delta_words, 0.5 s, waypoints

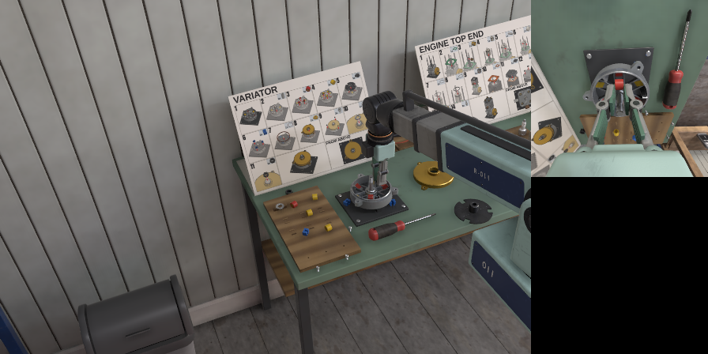R 203 1046 1288, 0 100 0, 33 0 -95, 13. Base. Camera 1120, -7 62 78, 99 11 0

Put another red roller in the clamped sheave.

R down 15 close 6 B500500500
